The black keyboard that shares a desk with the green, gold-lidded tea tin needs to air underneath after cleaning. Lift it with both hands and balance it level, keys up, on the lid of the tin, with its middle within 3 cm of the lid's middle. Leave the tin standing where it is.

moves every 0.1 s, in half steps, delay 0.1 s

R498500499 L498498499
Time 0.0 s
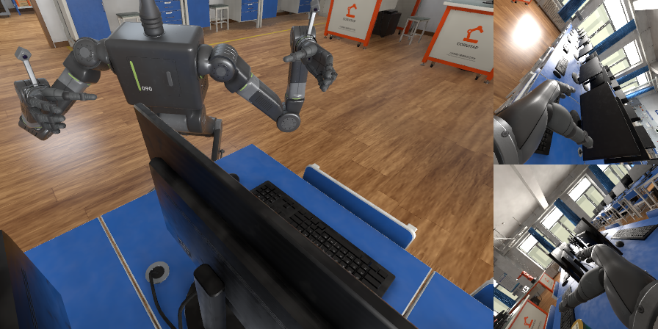C540 R404574385599499490490485402096t515488623i521606624m504606625r487607622l472604602e315631453 L540559416445507417417482554096t515512623i521394624m504394625r487393622l472396602e545629478

Lt507496501i500497499m500499500
Lt537474501i501491496m500491499r500496499
Lt558443487i503475486m500478495r499487495l497496497
Lt550418467i505470479m500461483r497472485l494491493
Lt510412453i505470475m500465479r496469480l490484486
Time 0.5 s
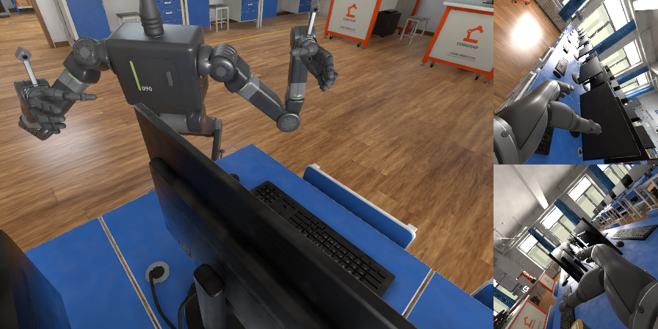C540 R404574385599499490490485402096t515488623i521606624m504606625r487607622l472604602e315631453 L540559416445507417417482554082t565475619i523379617m504378623r487384619l471395602e545629478

Lt486438464i503484485m500478484r496479484l491484485
Lt480468480i501495495m500491491l494492492
Lt490491495i500501501m501498498l497497497
Lt496498499i498520512m501511508r500504504l499500500
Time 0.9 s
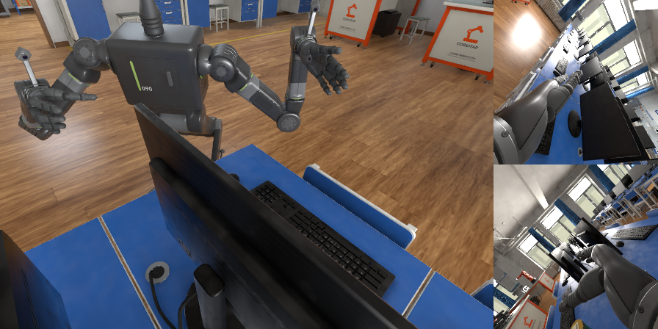C540 R404574385599499490490485402096t515488623i521606624m504606625r487607622l472604602e315631453 L540559416445507417417482554033t563401577i527358599m504348604r483358601l462381590e545629478

Lt501502502i497543512m501536517r502523513l501509505
Lt504504503i497552502m500555511r503545512l505529510
Lt505505503i499538493m500551499r503549503l506543503
Lt504503501m500530494r502537494l505536496
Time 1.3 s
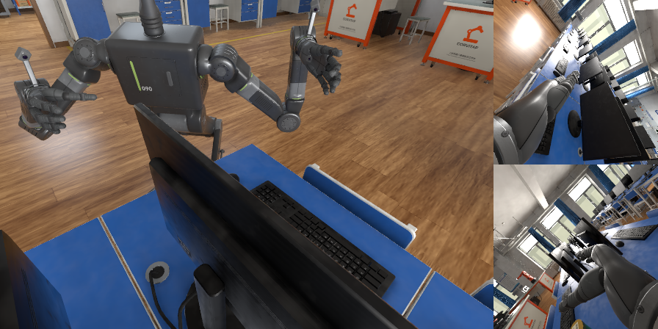C540 R404574385599499490490485402096t515488623i521606624m504606625r487607622l472604602e315631453 L540559416445507417417482554000t562402578i523409611m505394619r485393614l464402600e545629478

Li500506497
Lt501501500m500505497r501508497
Lt500501501r500504498l501503497
Lt503504503i500499503m500502499
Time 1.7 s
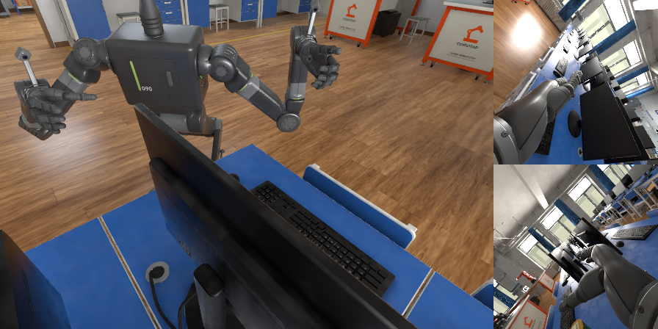C540 R404574385599499490490485402096t515488623i521606624m504606625r487607622l472604602e315631453 L540559416445507417417482554000t565404579i523419605m505415612r487420607l468429594e545629478

Lt512525517i499494512m500497504r500499501l500501499
Lt504556535i499480517m500490510r500492509l501494507
Lt474582542i498474513m499483512r501481514l502481513
Lt446582528i498486507m499483509r501477512l503471511
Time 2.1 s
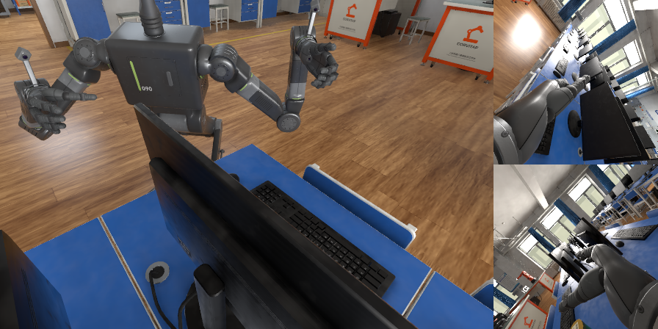C540 R404574385599499490490485402096t515488623i521606624m504606625r487607622l472604602e315631453 L540559416445507417417482554002t575428596i523410618m505411616r487418610l469429594e545629478

Lt452555511i499499502r501482506l502472502
Lt472528498i500502500m500495501l502485497
Lt489511497i500499500r500497500l501495498
Lt492505498
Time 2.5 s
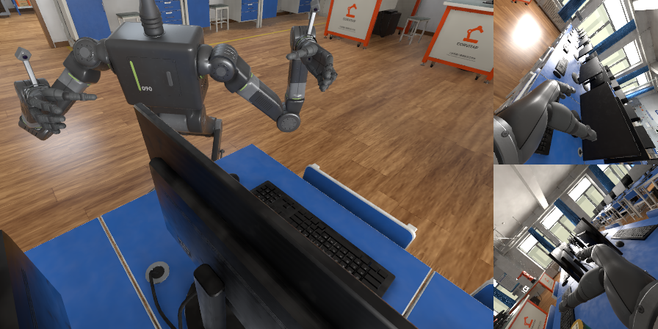C540 R404574385599499490490485402096t515488623i521606624m504606625r487607622l472604602e315631453 L540559416445507417417482554096t522509624i521396625m504394625r488394622l471397603e545629478

Rt507504501i500503499m500501500
Rt537526501i501509496m500509499r500504499
Rt558557487i503525486m500522495r499513495l497504497
Rt550582467i505530479m500539483r497528485l494509493
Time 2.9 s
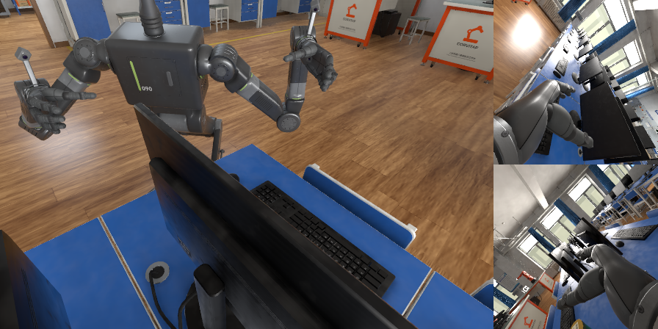C540 R404574385599499490490485402095t539501625i522611622m504612625r487609621l472604602e315631453 L540559416445507417417482554096t516512623i521394624m504394625r487393621l472396602e545629478

Rt510588453i505530475m500535479r496531480l490516486
Rt486562464i503516485m501522484r496521484l491516485
Rt480532480i501505495m501509491l494508492
Rt488510495i501501498m500501499r499502498
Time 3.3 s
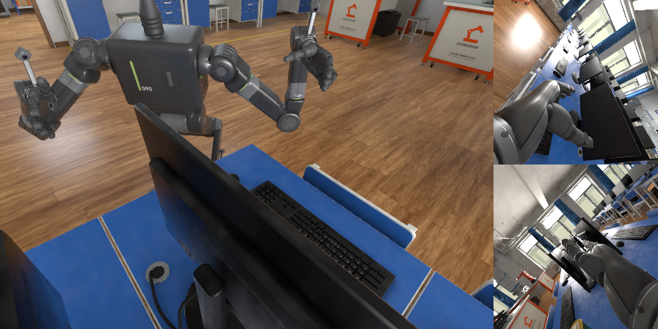C540 R404574385599499490490485402038t570592582i526640601m504650606r484640603l463617593e315631453 L540559416445507417417482554096t515512623i521394624m504394625r487393621l472396602e545629478

Rt494497506i501490509m500476517r500489509l499499500
Rt491489513i502486512m500419518r503443521l502475513
Rt484483516i502474518m501393479r507403494l511434504
Rt478484511i501478513m501419443r507413452l517423471
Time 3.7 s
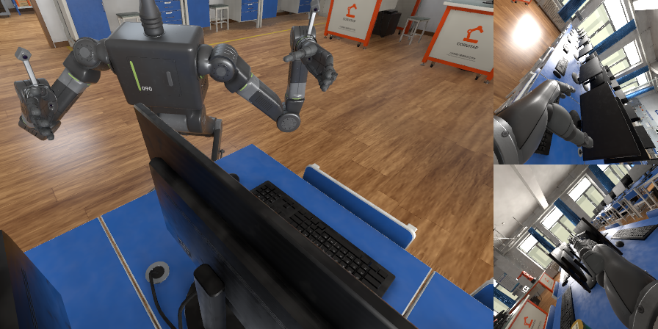C540 R404574385599499490490485402004t553594586i528630610m504597626r484606620l463603602e315631453 L540559416445507417417482554096t515512623i521394624m504394625r487393621l472396602e545629478

Rt483490506m501468445r506454439l512449450
Rt491495502i500493503l507485460
Rt498497499m500501493l502501484
Rt500497500m500500497r500501497l501501495
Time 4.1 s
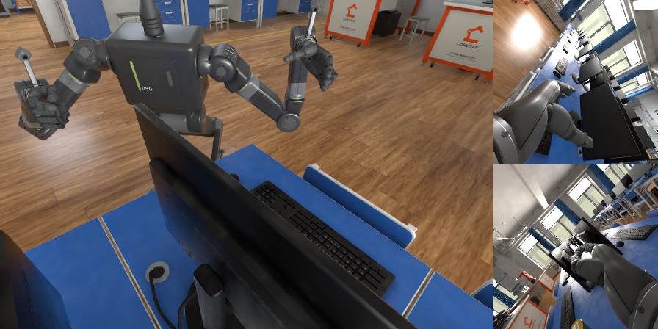C540 R404574385599499490490485402000t534581595i529611620m505540567r490537562l478536559e315631453 L540559416445507417417482554096t515512623i521394624m504394625r487393621l472396602e545629478

Rt500497501
Rt501498501 L494498495501502498500
Rt499499500 L486498487504508497500
L479496479505512494500e512486488
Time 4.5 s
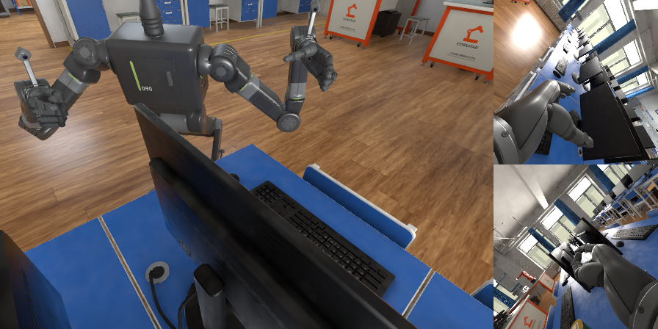C540 R404574385599499490490485402000t534578595i529609621m505540564r490538559l478537554e315631453 L539559415444508418418483555096t515512623i521394624m504394625r487393621l472395602e545629478

L474496472507516490500e516482481
L465498466510520489500e517478477
L459500461512524488500e523470475
L454502458514526485500e525464474
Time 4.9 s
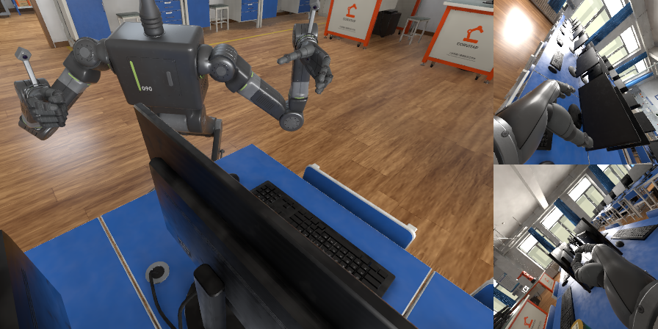C540 R404574385599499490490485402000t533578594i529609621m505540564r490538559l478537554e315631454 L533559409434517427425484564096t515512623i521394624m504394625r487393621l472395602e549624474

L447504457518528482500e526458473
L443506457519530478500e527452471
L440512458522532477500e527448471
L439520460525532476500e527444471
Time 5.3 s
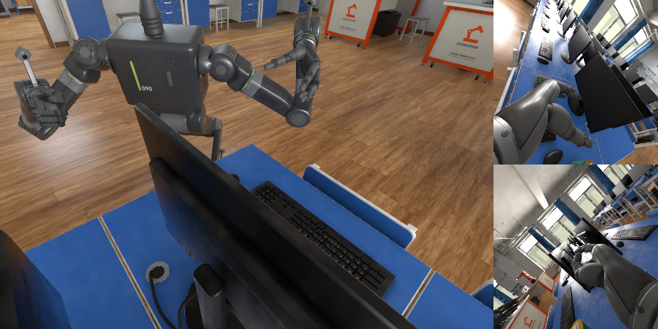C540 R404574385599499490490485402000t533578594i529609621m505540564r490538559l478537554e315631454 L521561401424536446438484577096t515512623i521394624m504394625r487393621l472395602e555613467

L442526464525532474500e525438474
L447532468528530474500e524434478
L454536476531528473500e519428478
L462540482533526472500e518424482
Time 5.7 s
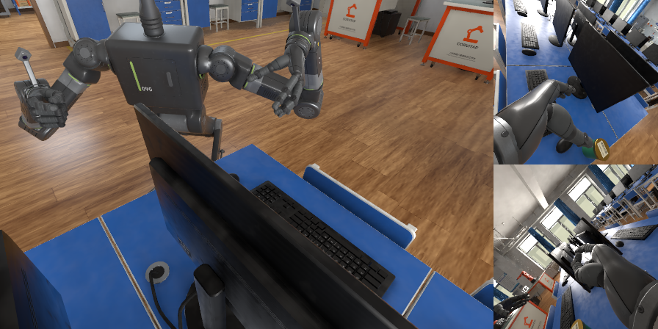C540 R404574385599499490489485402000t533578594i529609621m505540564r490538559l478537554e315631453 L511568394423556471452479585096t515512623i521394624m504394625r487393621l472395602e559603464

L473544487533522472500e516424490
L486548491534518474500e512426494
L497548496536514475500e509424500
L509548504536512475500e506428505
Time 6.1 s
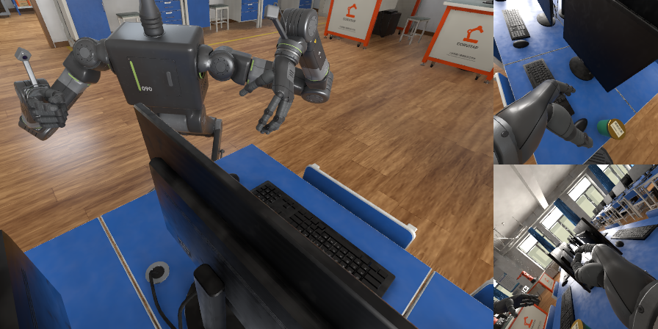C540 R404574385599499490490485402000t533578594i529609621m505540564r490538559l478537554e315631453 L506578392433575500462465586096t515512623i521394624m504394625r487393621l472395602e562587461

L519546511534508476500
Re501500498 L529542514534504481500e500434513
L533536518533500482500e499436517
L540530523530496483500e495438520
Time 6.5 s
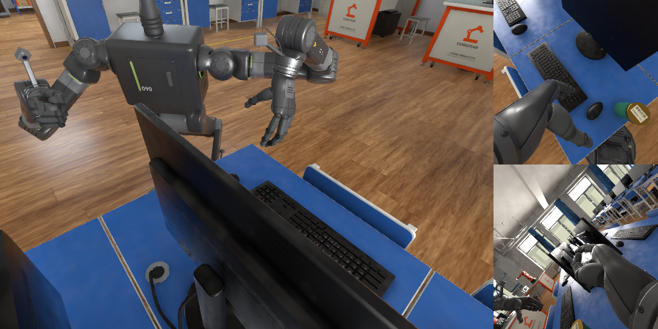C540 R404574385599499490490485402000t533578594i529609621m505540564r490538559l478537554e315631453 L510589395447581525460450577096t515512623i521394624m504394625r487393621l472395602e563572463

L543528525527494486500e492442521
L545522526526494488500e493450523
L543516527522492491500e492456521
L538514527520492492500e492464521
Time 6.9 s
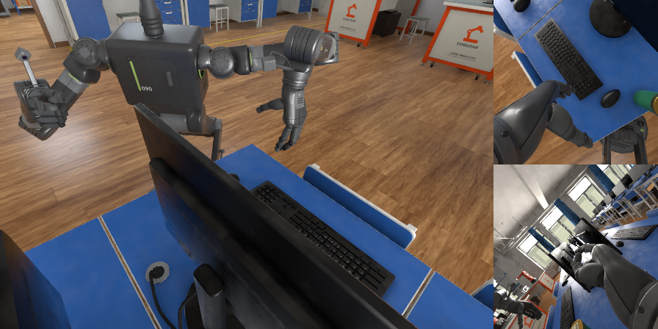C540 R404574385599499490490485402000t533578594i529609621m505540564r490538559l478537554e315631454 L521596401454578542451438562096t515512623i521394624m504394625r487393621l472395602e562558468

L534508525516492494500e492468521
L527506522513494495500e492472516
L523502517509494495500
L514502513506496496500
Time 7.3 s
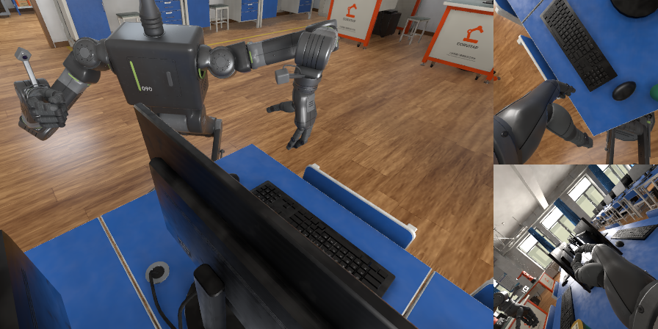C540 R404574385599499490490485402000t533578594i529609621m505540564r490538559l478537554e315631453 L528598407455575548446434552096t515512623i521394624m504394625r487393621l472395602e560552472

L507500508
L502498505503500499500
hold
hold
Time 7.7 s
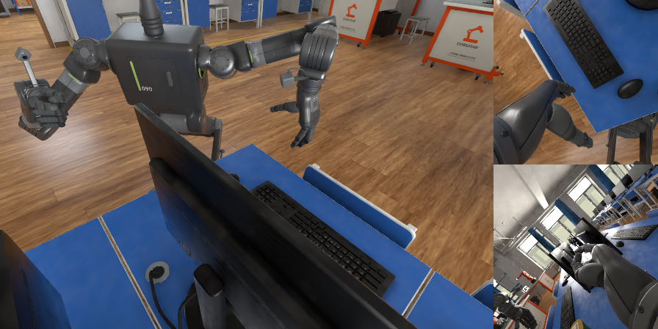C540 R404574385599499490490485402000t533578594i529609621m505540564r490538559l478537554e315631453 L530598408455574549444433549096t515512623i521394624m504394625r487393621l472395602e560552472

L498498499
L498500499
R498508499e499508497 L498508499e498504499
R499524497e498526495 L496524498e496516498
R497542496503500499500e497544492 L496538498e495530496
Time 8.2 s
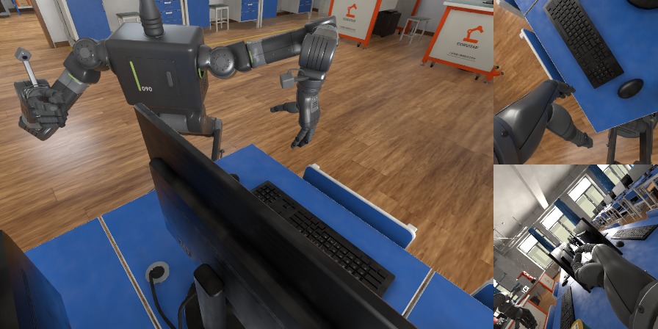C540 R404575385599499490490485402000t533578594i529609621m505540564r490538559l478537554e315634453 L530600408455574550444433549096t515512623i521394624m504394625r487393621l472395602e560553472

R497552496e498554495 L497550496503500499500e495538497
R497554496e498556495 L499552497e495538497
R498548499e498554490 L498546499e493534501
R497544501500500500500e498554486 L497542501e489532504
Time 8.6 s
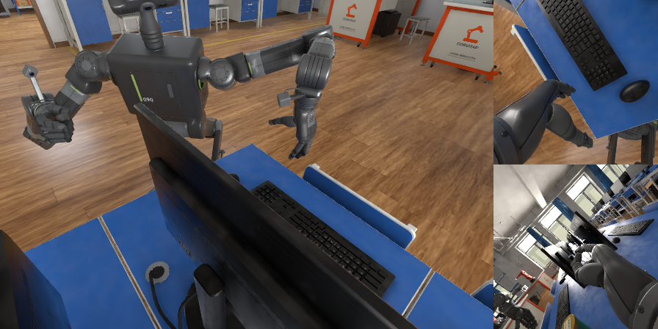C540 R404587383599499489489486402000t533578594i529609621m505540564r490538559l478537554e315645452 L530611407455573551444432548096t515512623i521394624m504394625r487393621l472395602e558561471

R498544499e499554484 L499538502e489532504
R497552492504500500500e500554487 L499536502e488532506
R496566485507500499500e499556493 L498534504e486530507
R497570483507500499500e500558491 L497530505e483530507
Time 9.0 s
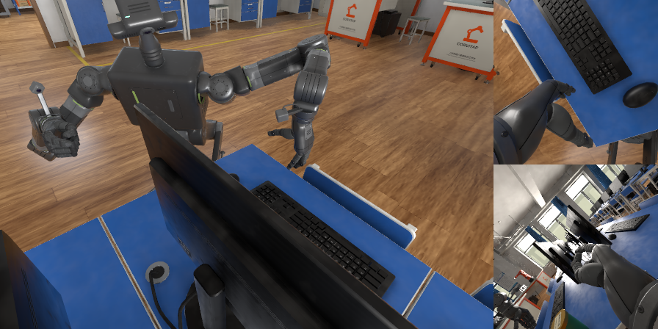C540 R404598382599499489489489401000t533578594i529609621m505540564r490538559l478537554e315657449 L530620407455574550444433548096t515512623i521394624m504394625r487393621l472395602e556568472

R498550486507500499500e500552478 L498516504497500501500e481526511
R498520495e500528482 L499502506
Re500506496
hold
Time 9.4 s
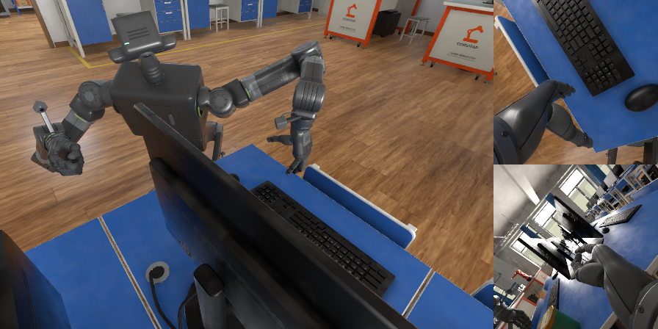C540 R403607379599499489489493401000t533578594i529609621m505540564r490538559l478537554e315664446 L530623407454574550444433549096t515512623i521394624m504394625r487393621l472395602e553571474

hold
L498500499
hold
hold
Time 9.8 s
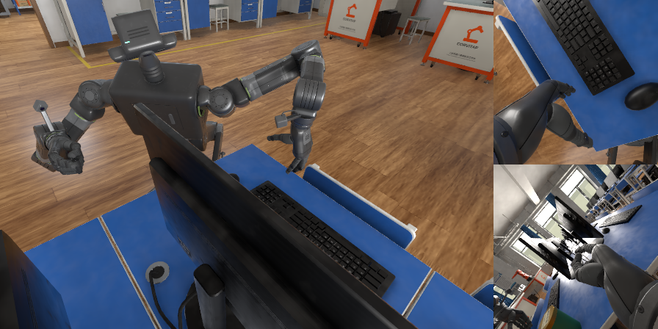C540 R404607380599499489489493401000t533578594i529609621m505540564r490538559l478537554e315664447 L530623408454574550444433549096t515512623i521394624m504394625r487393621l472395602e553571474

hold
hold
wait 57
L499516502
L498536504
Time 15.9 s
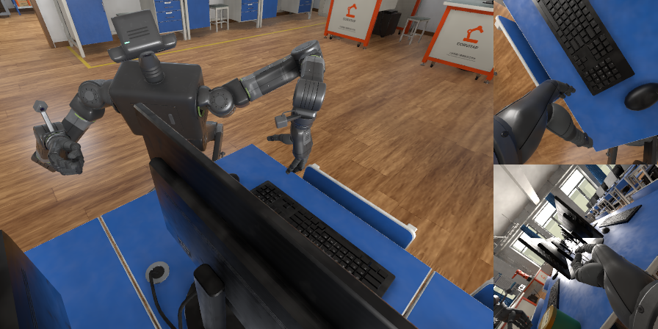C540 R403607380599499489489493401000t533578594i529609621m505540564r490538559l478537554e315664447 L530623408454574550444433549096t515512623i521394624m504394625r487393621l472395602e553571474

L498552504
L497558501498500499500
L494552499
L492538498
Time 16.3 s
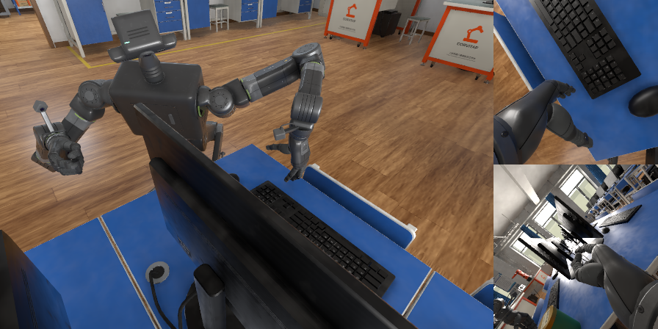C540 R404607380599499489489493401000t533578594i529609621m505540564r490538559l478537554e315664447 L530635408454574550445433549096t515512623i521394624m504394625r487393621l472395602e555574473

L489520495
L483506490
L479498488
L474498490
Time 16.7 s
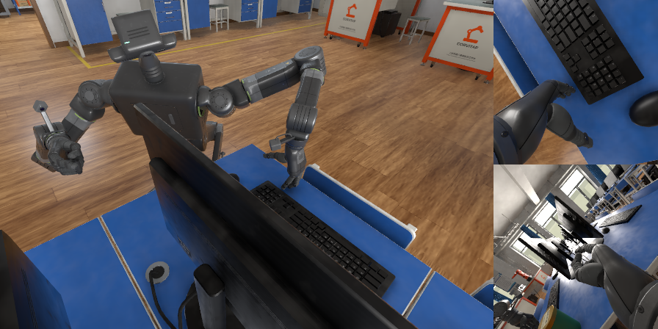C540 R403607380599499489489493401000t533578594i529609621m505540564r490538559l478537554e315664447 L528639406455574549444433549096t515512623i521395624m504394625r487393621l472395602e556575471

L466498488500498500500
L460498487
L452498484500498500500
L448498480500498500500i502500500
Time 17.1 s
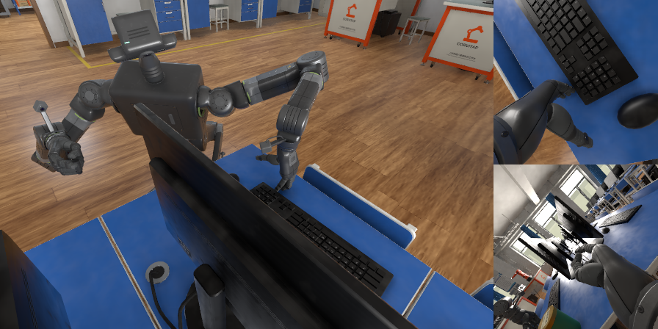C540 R404607380599499489489493401000t533578594i529609621m505540564r490538559l478537554e315664447 L520639403455575549443434549096t515512623i520394624m504394625r487393621l472395602e558578464

L445498476499498502500i502500500
L446498474499498502500
L447498472500496500500
L449498471
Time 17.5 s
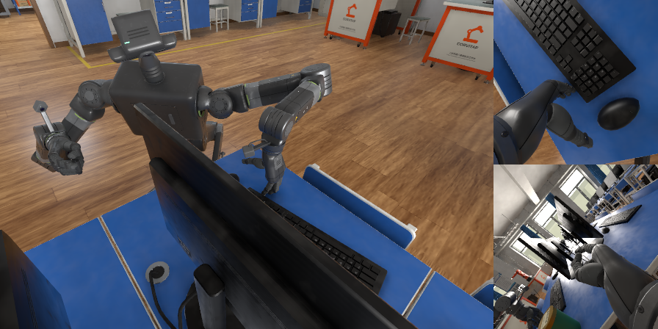C540 R404607380599499489489493401000t533578594i529609621m505540564r490538559l478537554e315664447 L509639398454575548442434548096t515512623i521394624m504394625r487393621l472395602e559583452

L452498470499498502500
L456498472499498502500
L463498476
L472496480499498502500
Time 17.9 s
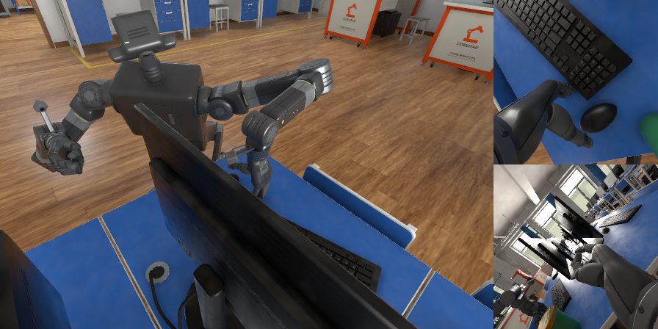C540 R403607380599499489489493401000t533578594i529609621m505540564r490538559l478537554e315664447 L499639392453575547441434546096t515512623i521394624m504394625r487393621l472395602e553572442

L485492490
L496486500
L508476502498498499500i500501500
L520468496495496496500i499500500
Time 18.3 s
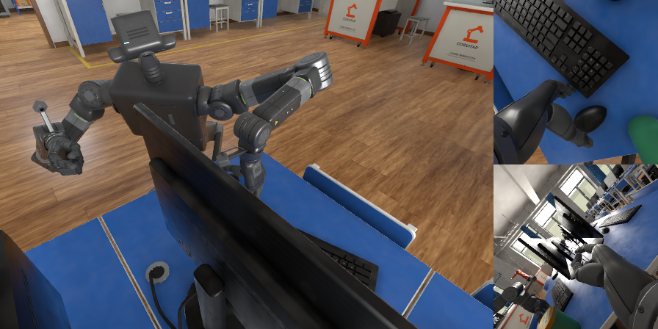C540 R403607379599499489489493401000t533578594i529609621m505540564r490538559l478537554e315664447 L496638389453575547441434546096t515512623i522394624m504394625r487393621l472395602e552570441

L532464484493494492500
L542464473492492489500
L553468463493490488500
L562474454491490487500
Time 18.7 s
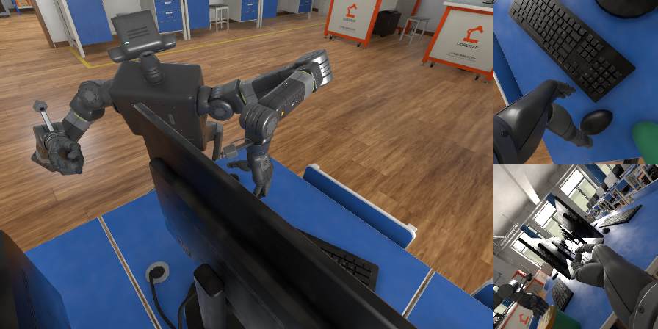C540 R403607380599499489489493401000t533578594i529609621m505540564r490538559l478537554e315664447 L502631386454579541436439546096t515512623i521394624m504394625r487393621l472395602e552569444

L571478445490492489500
L576482439492492489500
L579488436492492489500
L581490432492494489500
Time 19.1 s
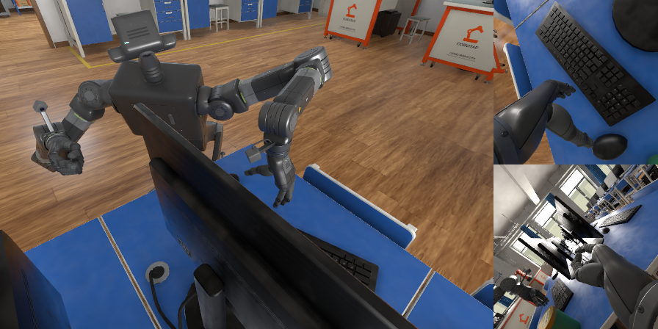C540 R403607380599499489489493401000t533578594i529609621m505540564r490538559l478537554e315664447 L517627373458585533428447545096t515512623i521394624m504394625r487393621l472395602e550567442

L581494432492494489500
L581498432492492489500
L583500433492492489500
L580502434493494492500
